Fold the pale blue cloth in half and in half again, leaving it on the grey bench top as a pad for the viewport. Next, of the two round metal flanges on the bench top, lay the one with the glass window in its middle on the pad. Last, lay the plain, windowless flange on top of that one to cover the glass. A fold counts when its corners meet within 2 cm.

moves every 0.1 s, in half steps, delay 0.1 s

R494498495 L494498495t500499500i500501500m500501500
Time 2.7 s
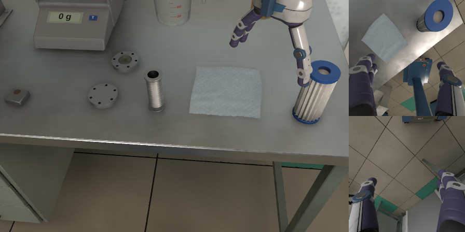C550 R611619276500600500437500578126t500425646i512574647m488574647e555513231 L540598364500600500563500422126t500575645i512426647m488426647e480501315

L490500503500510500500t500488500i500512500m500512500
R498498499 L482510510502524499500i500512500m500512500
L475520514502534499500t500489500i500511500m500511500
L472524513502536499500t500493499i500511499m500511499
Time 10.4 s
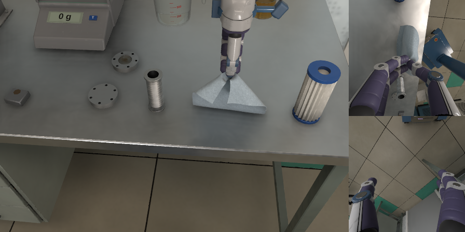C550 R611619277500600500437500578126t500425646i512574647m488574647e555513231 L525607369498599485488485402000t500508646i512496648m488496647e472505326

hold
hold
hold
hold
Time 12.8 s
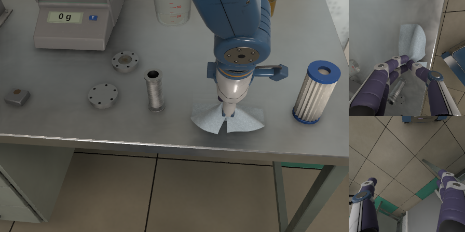C550 R611619277500600500437500578126t500425646i512574647m488574647e555513231 L523617358504593537488537408000t500508646i512496648m488496647e482494303

L496498499
hold
hold
hold
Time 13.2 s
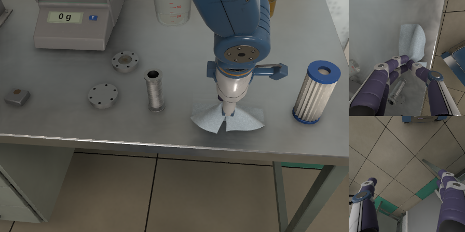C550 R611619277500600500437500578126t500425646i512574647m488574647e555513231 L523617358504593536488537408000t500508646i512496648m488496647e482494304

hold
hold
hold
L498512520
L500522542
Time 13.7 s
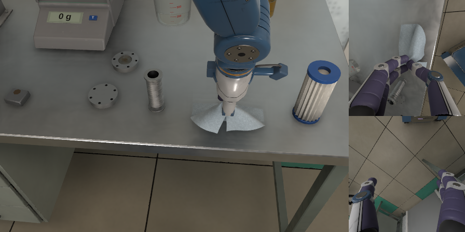C550 R611619277500600500437500578126t500425646i512574647m488574647e555513231 L523617358505593536488537408000t500508646i512496648m488496647e482494304

L499530552
L499530552
L499526551
L500524548
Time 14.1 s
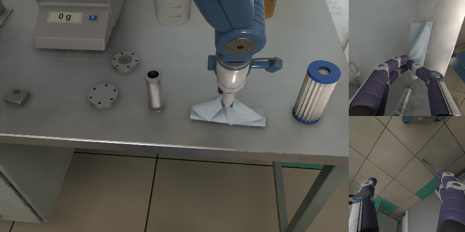C550 R611619277500600500437500578126t500425646i512574647m488574647e555513231 L525624370504593536488536407000t500508646i512496648m488496647e481501314

L501524550
L499524546
L497516530
hold
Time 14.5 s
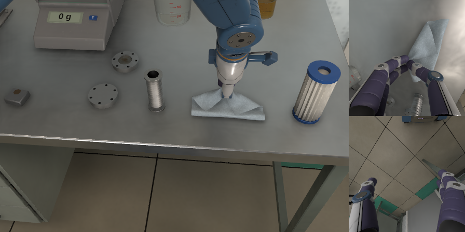C550 R611619277500600500437500578126t500425646i512574647m488574647e555513231 L526629380504593536488536408000t500508646i512496648m488496647e480510322

hold
hold
hold
hold
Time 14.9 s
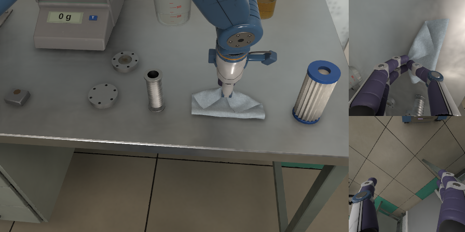C550 R611619277500600500437500578126t500425646i512574647m488574647e555513231 L526629380505593536488536408000t500508646i512496648m488496647e480511323

hold
L492504475494498500500
L490508453486498502500
L489510443480500504500
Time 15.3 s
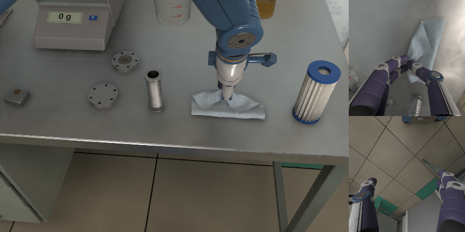C550 R611619277500600500437500578126t500425646i512574647m488574647e555513231 L526630377504594533488533406000t500508646i512496648m488496647e480511322

L489512443478500503500
L489510445475500501500
L490508447474500504500
L489508445474500504500
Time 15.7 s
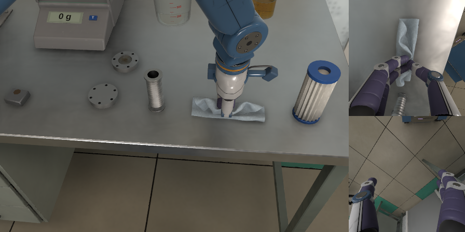C550 R611619277500600500437500578126t500425646i512574647m488574647e555513231 L524633365502599517488517402000t500508646i512496648m488497647e481510321

L489508445476500503500
L491510449484500501500
L491510457
L494506473
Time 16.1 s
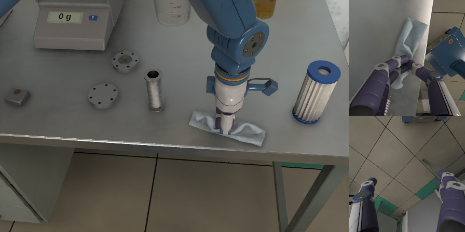C550 R611619277500600500437500578126t500425646i512574647m488574647e555513231 L523635354500600503487503401000t500508646i512496648m488497647e482510320

hold
hold
hold
L498500515500498500500
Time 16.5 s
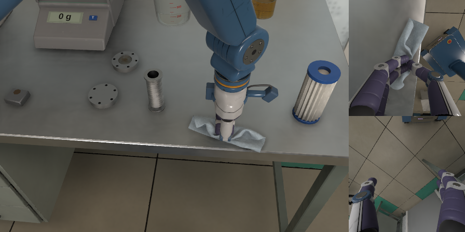C550 R611619277500600500437500578126t500425646i512574647m488574647e555513231 L522636352501600503487503401000t500508646i512496648m488497647e483509318

L502500533500494500500
L503500549500488500500
L504500560500484500500
L503498566502480499500
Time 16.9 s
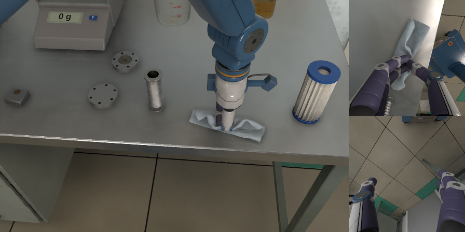C550 R611619277500600500437500578126t500425646i512574647m488574647e555513231 L524636360500600502493502400000t500508646i512496648m488497647e481512322

L502498562502480499500
L502498562502480501500
L502498562502480501500
L499500559501480502500
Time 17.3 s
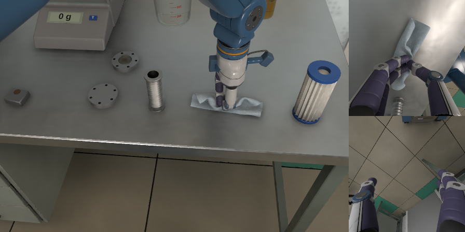C550 R611619277500600500437500578126t500425646i512574647m488574647e555513231 L525636374499600503508503400000t500508646i512496648m488497647e479520328

L494504550499480502500
L491504526
L490504503500496500500
hold
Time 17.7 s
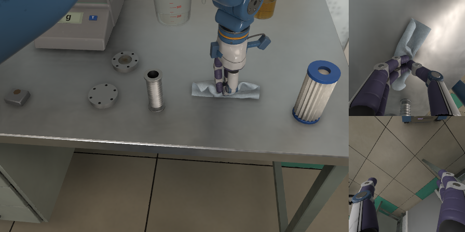C550 R611619277500600500437500578126t500425646i512574647m488574647e555513231 L526636384499600502518502402000t500508646i512496647m488497647e478529332

hold
hold
L485486486499512502500
L487466485499522502500
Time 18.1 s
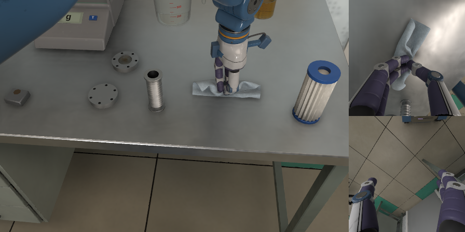C550 R611619277500600500437500578126t500425646i512574647m488574647e555513231 L527636384499600502518503402000t500508646i512496647m488497647e478529332

L488458481500526500500
L487458477500526500500
L488460474499524502500
L489464472499520502500
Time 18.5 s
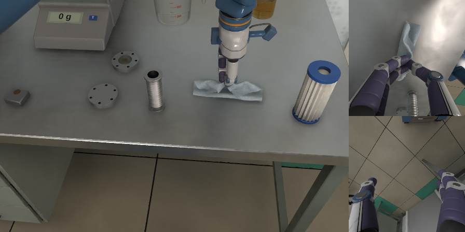C550 R611619277500600500437500578126t500425646i512574647m488574647e555513231 L527626382501600504499504400000t500508646i512496647m488497647e476520330

L488466468498516501500
L489468464500512500500
L490470461
L493476462
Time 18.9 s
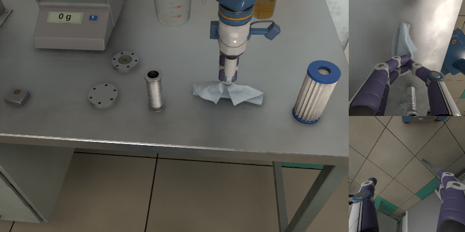C550 R611619277500600500437500578126t500425646i512574647m488574647e555513231 L525620376501600503487503401000t500508646i512496647m488497647e475511328

L492484475
L495494491
hold
hold
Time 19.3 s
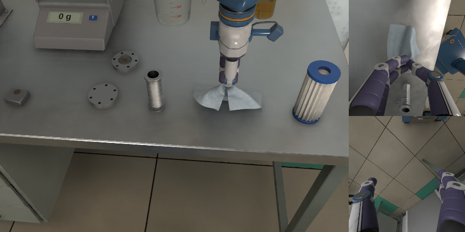C550 R611619277500600500437500578126t500425646i512574647m488574647e555513231 L525618372501600503487503401000t500508646i512496647m488497647e474506325

hold
hold
L495496497500500500500
hold
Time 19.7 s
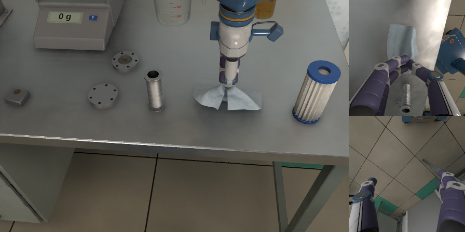C550 R611619277500600500437500578126t500425646i512574647m488574647e555513231 L525618372501600503488503401000t500508646i512496647m488497647e474506325

hold
hold
hold
hold
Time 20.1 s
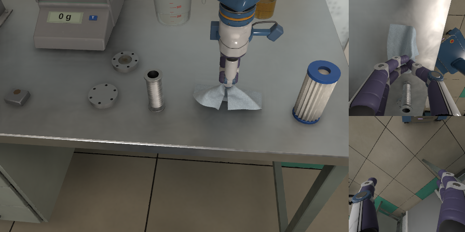C550 R611619277500600500437500578126t500425646i512574647m488574647e555513231 L525618372501600503487503401000t500508646i512496647m488497647e474506325

L494514494508500500500
L495530491514500498500
L496534493518500499500
L496530499520500498500
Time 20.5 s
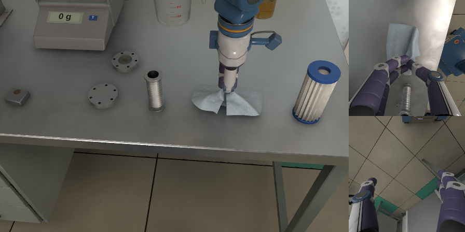C550 R611619277500600500437500578126t500425646i512574647m488574647e555513231 L525622371501600509487509401000t500508646i512496647m488497647e475506324

L496528501520500498500
L496524501520500498500
L496514501
hold
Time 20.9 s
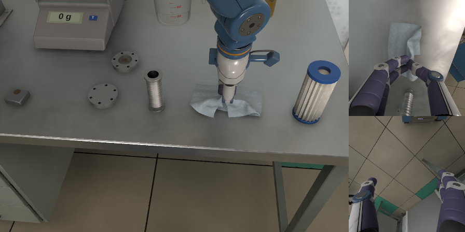C550 R611619277500600500437500578126t500425646i512574647m488574647e555513231 L525628372503597522487523403000t500508646i512496647m488497647e479508322

L496498499502500499500
hold
hold
hold
hold
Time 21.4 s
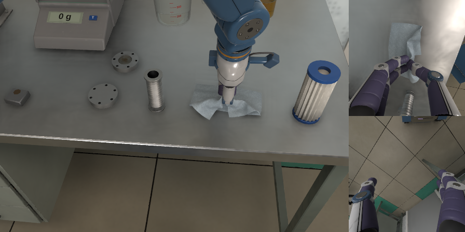C550 R611619277500600500437500578126t500425646i512574647m488574647e555513231 L525628372503597523487523404000t500508646i512496647m488497647e479508322

L493498498
hold
hold
L495496497
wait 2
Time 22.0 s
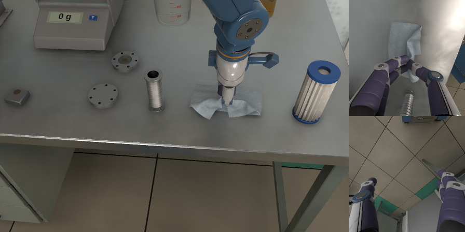C550 R611619277500600500437500578126t500425646i512574647m488574647e555513231 L525628372503597523487523404000t500508646i512496647m488497647e479508322

Lt500493497
Lt500497498i500502498m500502498
Lt500507499i500491499m500491499
Lt500515500i500483500m500482500
Lt500516500i500482500m500481500
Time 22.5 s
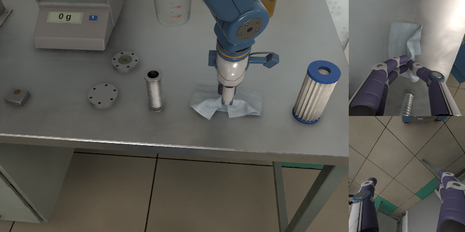C550 R611619277500600500437500578126t500425646i512574647m488574647e555513231 L525628372503597523487523404000t500510645i512493646m488493646e479508322

Lm500487500
hold
hold
hold
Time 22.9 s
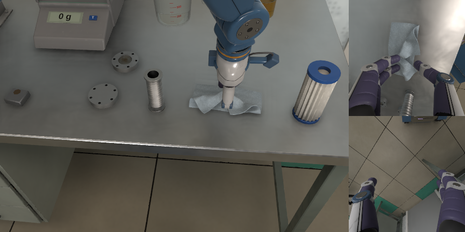C550 R611619277500600500437500578126t500425646i512574647m488574647e555513231 L525628372503597523487523404029t500524645i512478647m488478646e479508322

hold
hold
L496492499500502500500t500501500i500498500m500498500
L495464504498514501500t500513500i500486500m500486500
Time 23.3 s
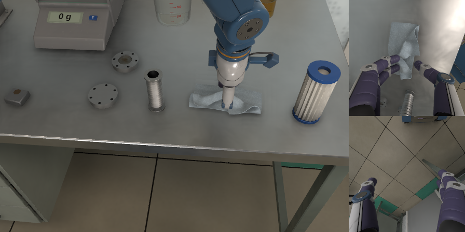C550 R611619277500600500437500578126t500425646i512574647m488574647e555513231 L525628372503597523487523404030t500524645i512477647m488477646e479508322

L495438510496526501500t500525500i500475500m500475500
R494496495 L495444510496532501500t500532500i500468500m500468500
L496466507496536501500
L496486507497536503500
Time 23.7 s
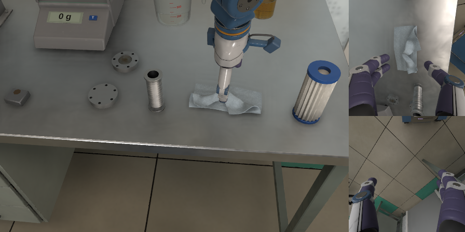C550 R611619277500600500437500578126t500425646i512574647m488574647e555513231 L525618374507598519468521407084t500551646i512450648m488450647e474502322

L498492507497534503500
L495496504497534503500
L495496504497536503500
L495496504495536504500
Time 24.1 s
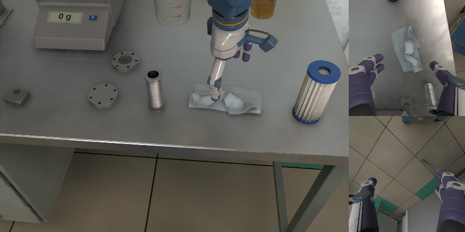C550 R611619277500600500437500578126t500425646i512574647m488574647e555513231 L525617375509598515445517418099t500559645i512442647m488442647e472502324

L495496504495534504500
L495498506497534503500
L495498506497534503500
L495498506497536503500
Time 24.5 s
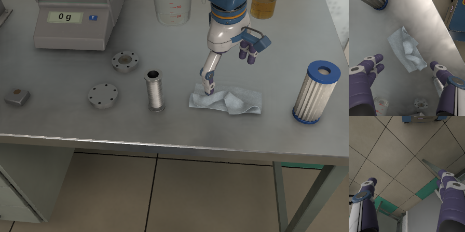C550 R611619277500600500437500578126t500425646i512574647m488574647e555513231 L525617377510599509425513435100t500559645i512442647m488442647e471504326

L495498504497536503500
L495498506497534505500
L495498506499534504500
L495498506499534504500
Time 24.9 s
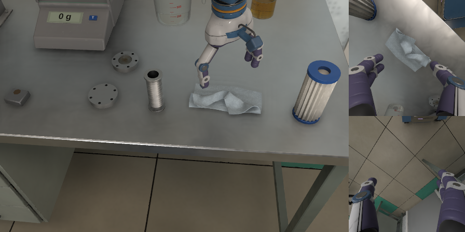C550 R611619277500600500437500578126t500425646i512574647m488574647e555513231 L526617378508600504411509456100t500559645i512442647m488442647e471507328

L495496506499536504500
L495496506500536506500
L495498506500534506500
L495498506499534504500
